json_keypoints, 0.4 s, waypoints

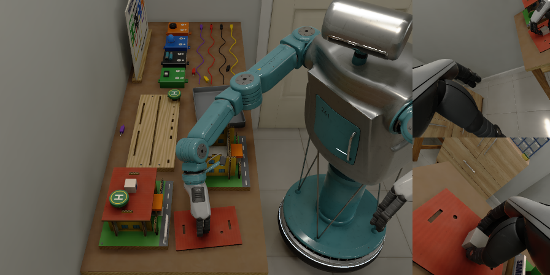R 700 63 26, 0 0 -100, 40 92 0, 25, tips 15 26 124, 21 66 125, 4 67 125. L 412 390 292, 0 0 -100, -100 0 0, 96, tips 15 12 123, 21 -106 124, 4 -106 125. Base. Camera 993 615 981, -35 -62 -70, -87 49 -1
{"right": {"points": [699.5, 62.4, 145.8, 690.5, 41.9, 25.8, 708.5, 83.2, 25.8], "thumb": [14.9, 26.1, 124.2], "index": [20.6, 65.7, 125.2], "middle": [4.1, 66.5, 125.0]}, "left": {"points": [411.7, 390.5, 412.1, 353.7, 390.4, 292.1, 469.7, 390.5, 292.1], "thumb": [15.2, 12.0, 123.1], "index": [21.2, -105.6, 124.2], "middle": [4.1, -106.2, 125.3]}, "base": [0.0, 0.0, 0.000]}

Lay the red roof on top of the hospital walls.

{"right": {"points": [699.5, 62.5, 163.8, 693.5, 48.9, 43.8, 705.5, 76.4, 43.8], "thumb": [16.9, 42.1, 120.1], "index": [20.7, 54.6, 122.2], "middle": [4.3, 62.0, 123.4]}}
